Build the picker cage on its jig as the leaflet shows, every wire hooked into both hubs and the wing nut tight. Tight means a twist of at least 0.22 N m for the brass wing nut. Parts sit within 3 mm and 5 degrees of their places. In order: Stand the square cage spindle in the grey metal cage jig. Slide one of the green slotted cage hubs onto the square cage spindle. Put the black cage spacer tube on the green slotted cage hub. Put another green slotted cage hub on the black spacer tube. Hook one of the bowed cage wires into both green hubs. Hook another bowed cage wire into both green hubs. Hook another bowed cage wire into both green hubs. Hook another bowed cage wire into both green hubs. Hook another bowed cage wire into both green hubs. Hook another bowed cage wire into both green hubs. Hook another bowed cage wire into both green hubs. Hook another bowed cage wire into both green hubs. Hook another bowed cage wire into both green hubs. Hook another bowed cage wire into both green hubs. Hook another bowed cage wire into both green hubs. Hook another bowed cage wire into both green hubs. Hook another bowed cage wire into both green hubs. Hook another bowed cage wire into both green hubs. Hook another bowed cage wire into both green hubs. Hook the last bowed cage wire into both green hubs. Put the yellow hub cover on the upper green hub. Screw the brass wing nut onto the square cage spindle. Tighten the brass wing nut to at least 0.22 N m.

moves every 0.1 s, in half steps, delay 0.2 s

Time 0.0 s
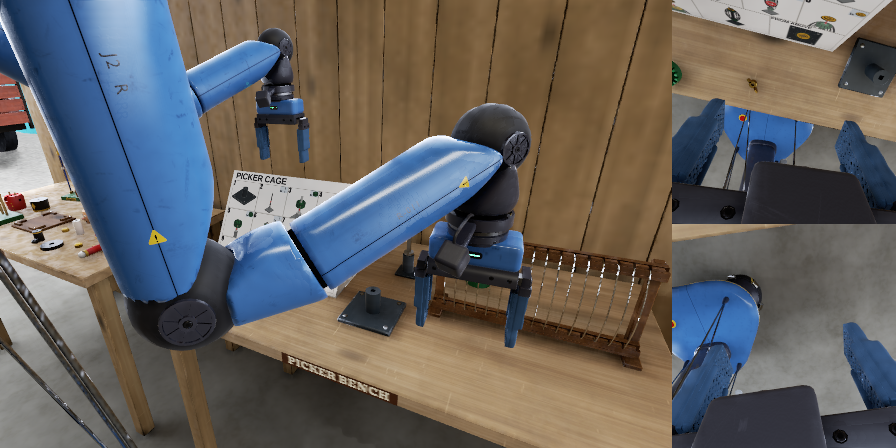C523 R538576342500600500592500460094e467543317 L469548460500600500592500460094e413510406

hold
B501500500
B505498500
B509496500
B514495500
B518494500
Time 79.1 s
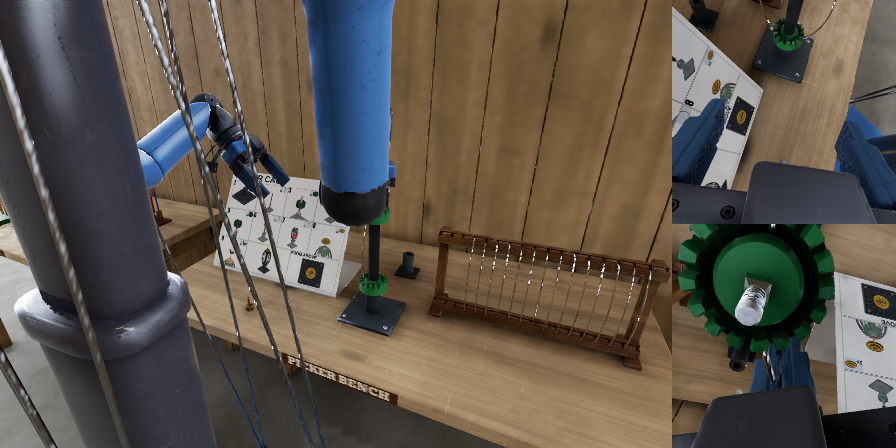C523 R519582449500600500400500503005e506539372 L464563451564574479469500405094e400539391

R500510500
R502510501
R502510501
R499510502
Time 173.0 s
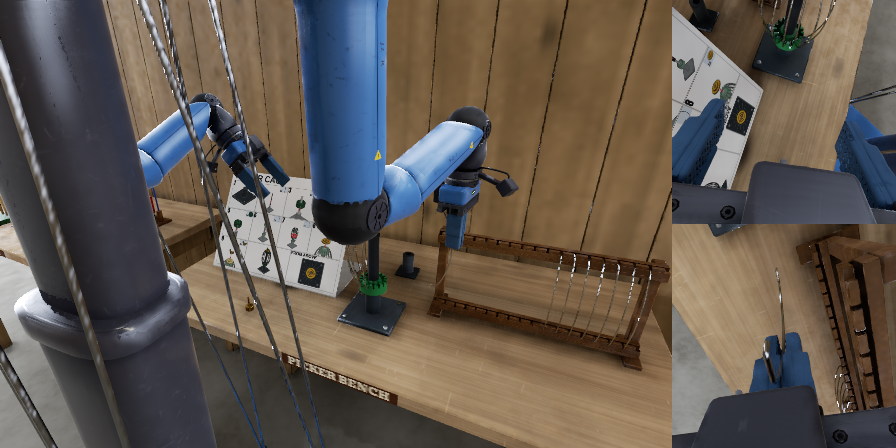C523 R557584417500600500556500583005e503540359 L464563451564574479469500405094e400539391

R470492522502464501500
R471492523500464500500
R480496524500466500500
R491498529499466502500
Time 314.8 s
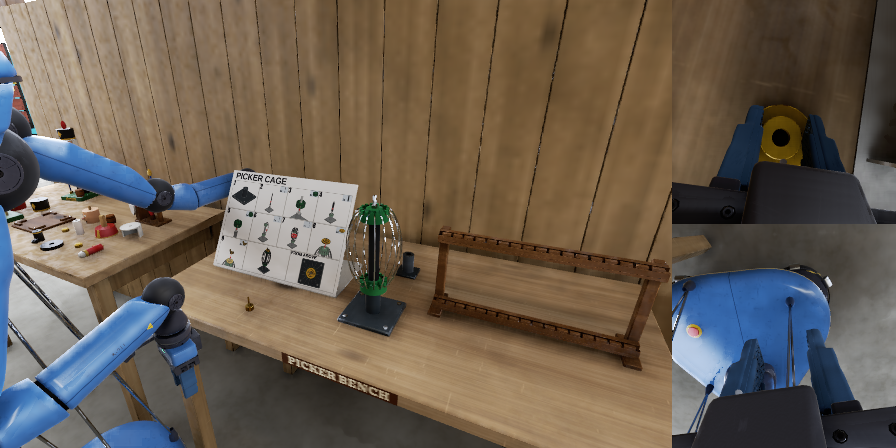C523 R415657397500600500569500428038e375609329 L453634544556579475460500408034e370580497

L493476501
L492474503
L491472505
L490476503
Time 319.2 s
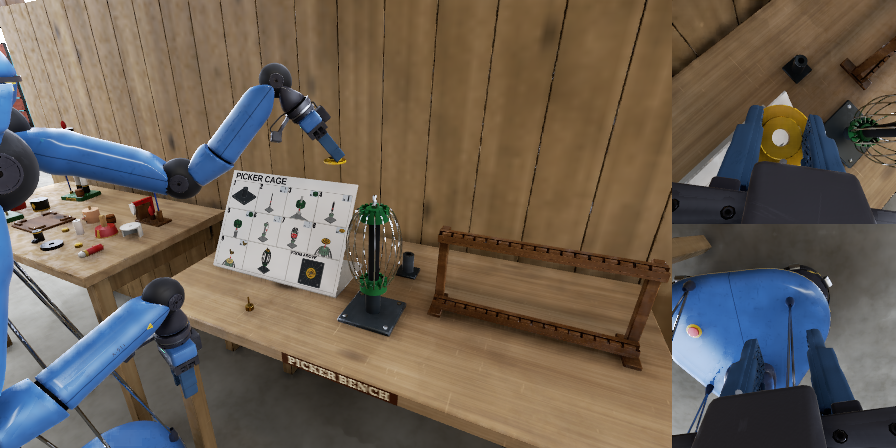C523 R415657397500600500569500428038e375609329 L502552480560579511518500402034e406558461

L536502420501510498500
L534500421498510499500
L532500426498512499500
L529502434500510500500
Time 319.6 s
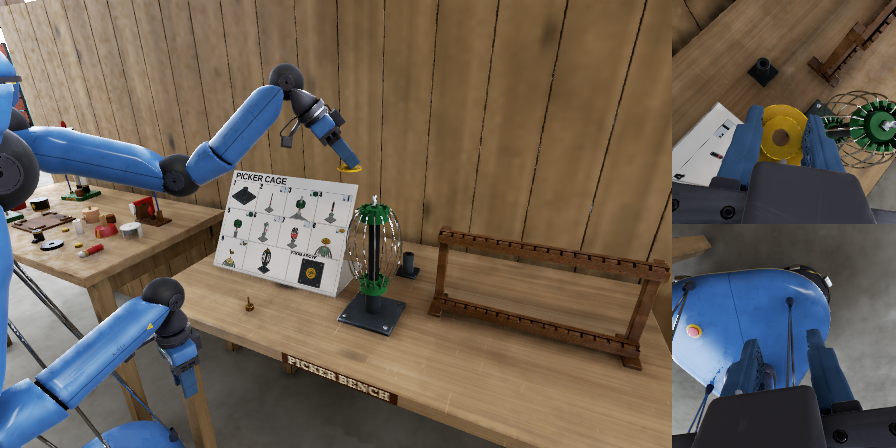C523 R415657397500600500569500428038e375609329 L510552462561579506509500400034e410554452

L523506438500510500500
L518504445500508500500
L516506450500508500500
L516506455501508498500
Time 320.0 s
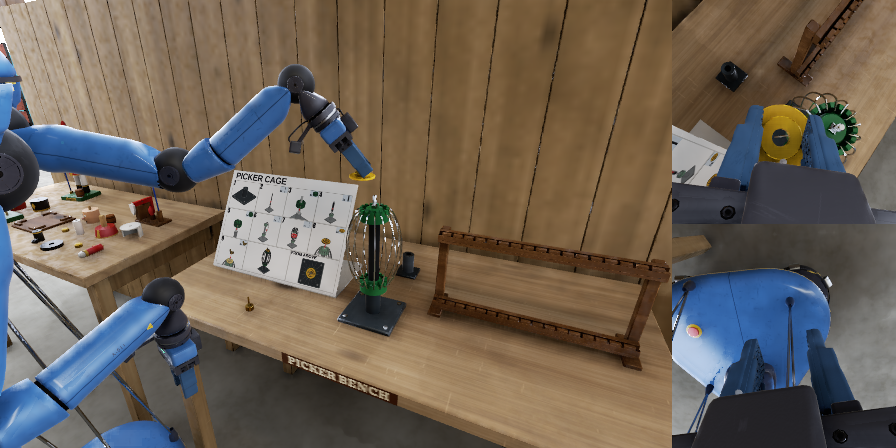C523 R415657397500600500569500428038e375609329 L516553447561579501501500400034e412549445

L515504457501506498500
L513504458500506500500
L510504465
L509502478498504499500
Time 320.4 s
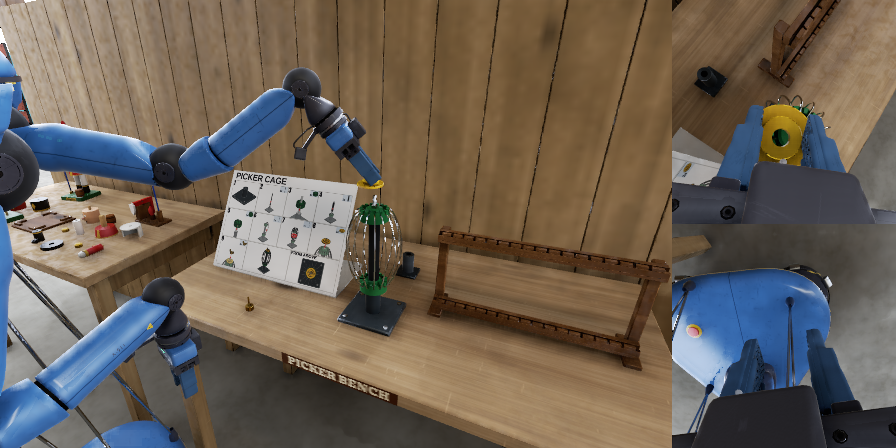C523 R415657397500600500569500428038e375609329 L520554437562579498496500400034e413546440

L504500489
R500500500
hold
L500500500
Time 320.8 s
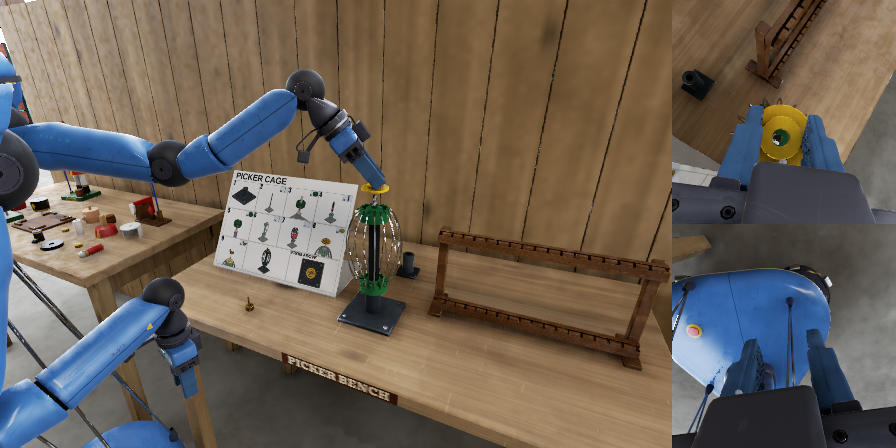C523 R415657397500600500569500428038e375609329 L521555433562579496494500400034e413543438

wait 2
L498504499
L500510500
L500514500
L498514499
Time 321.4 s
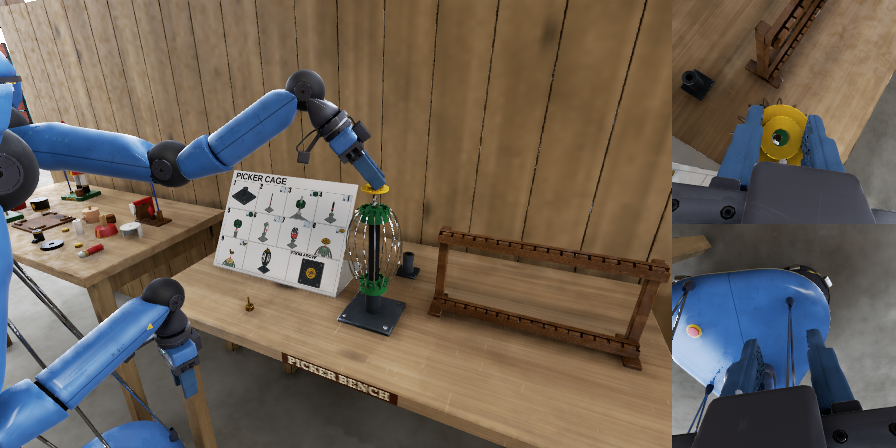C523 R415657397500600500569500428038e374609329 L521556433562579496494500400034e413544438

L498512499
L500512500
L500514500
L499514502
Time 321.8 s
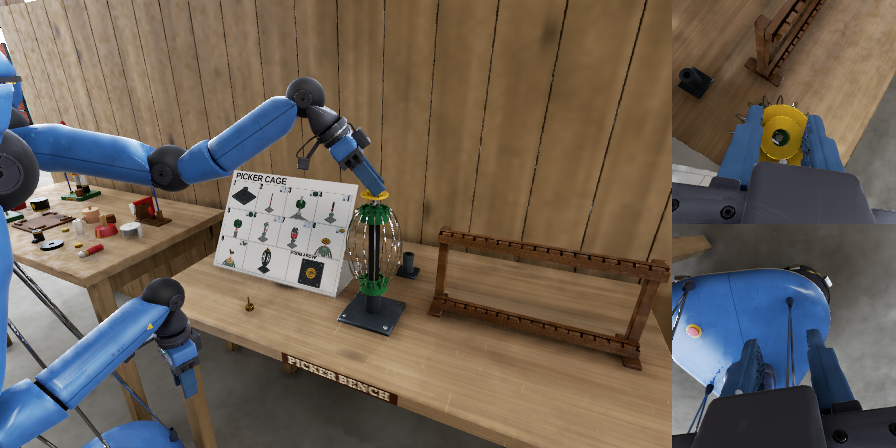C523 R415657397500600500569500428038e374609329 L521559433562579496494500400034e412546438

L500512500
L500510500
L500508500
hold
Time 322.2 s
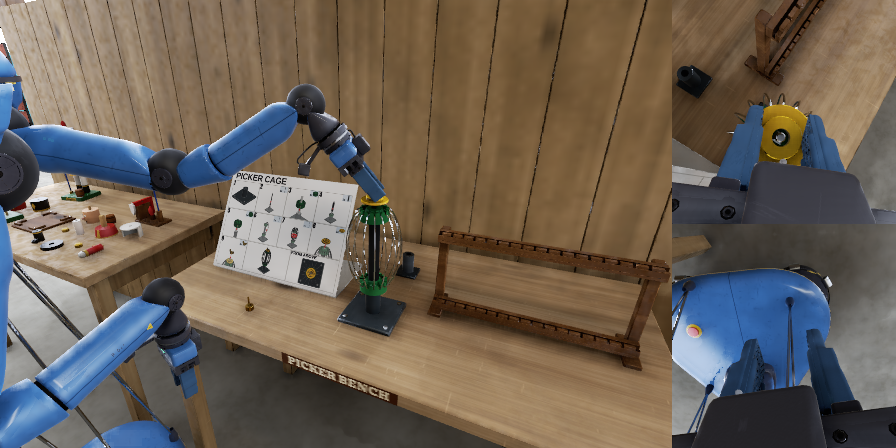C523 R415657397500600500569500428038e374609329 L521562433562578496494500400034e412548438

hold
hold
L500502500
L500504500
L500504500
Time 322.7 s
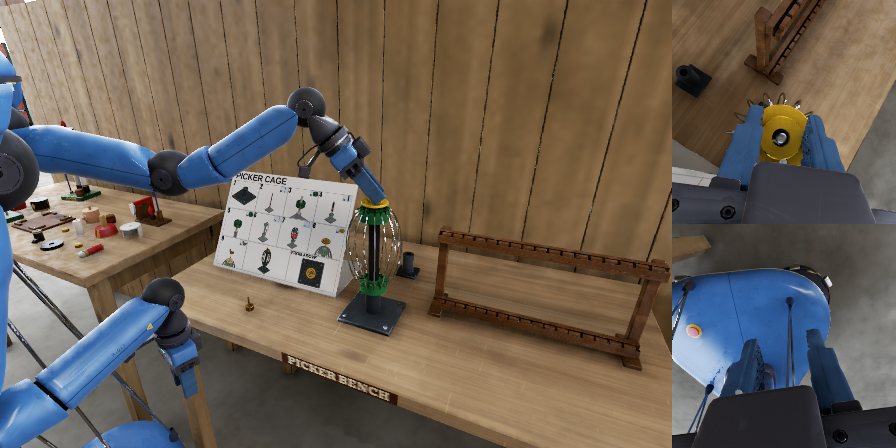C523 R415657397500600500569500428038e374609329 L522563433562579496494500400034e412548438

L500504500
L500506500
L500506500
L498506499
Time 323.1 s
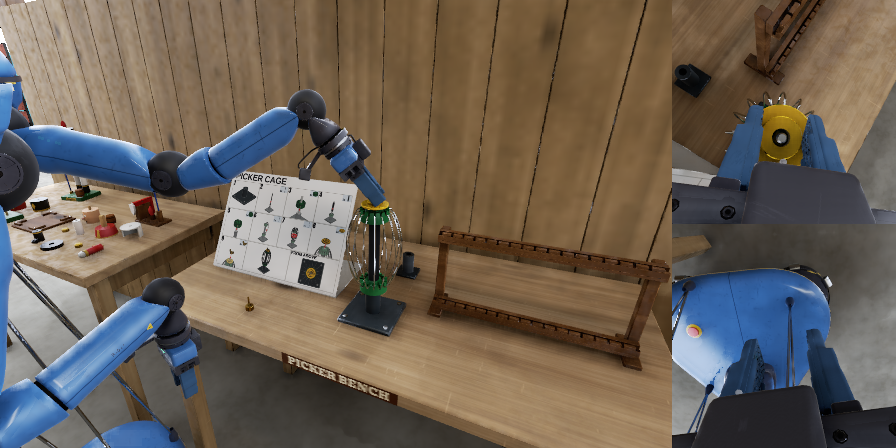C523 R415657397500600500569500428038e374609329 L522564433562579496494500400034e412549438

L498504499
hold
hold
L500500500500500500514
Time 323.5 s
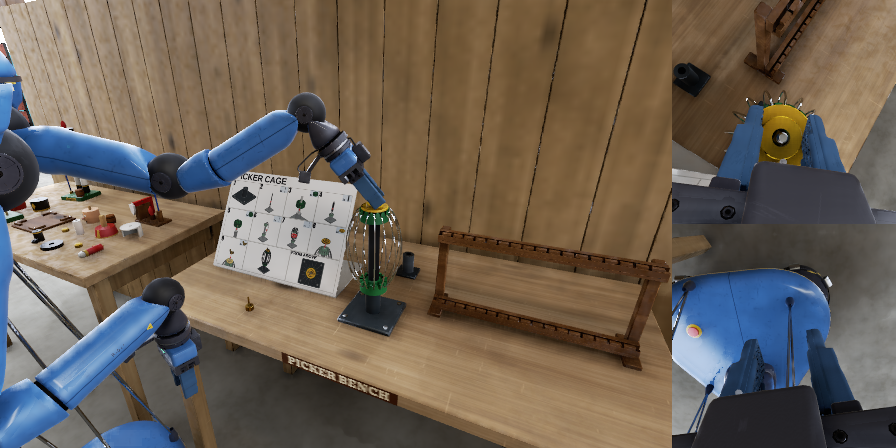C523 R415657397500600500569500428038e374609329 L521565433562579496494500400034e411550438

hold
hold
hold
hold
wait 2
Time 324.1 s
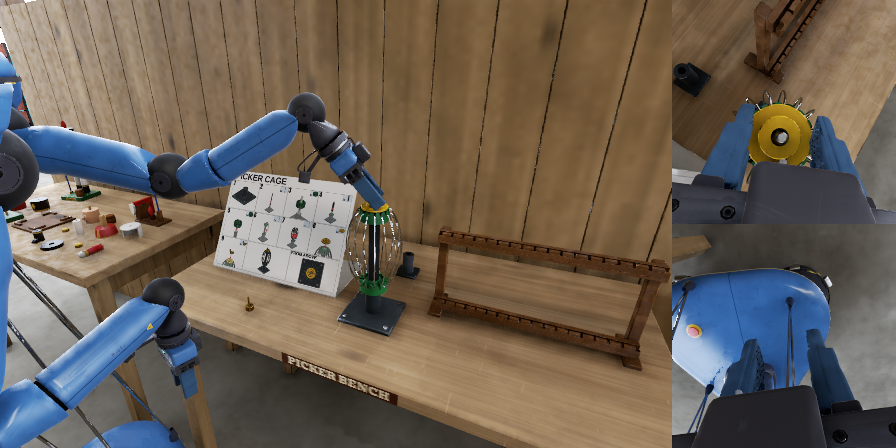C523 R415657397500600500569500428038e374609329 L521565433562579496494500400048e411550438

hold
L496496500
L489488500
L482480501
L478476502
L468480504
L451488509
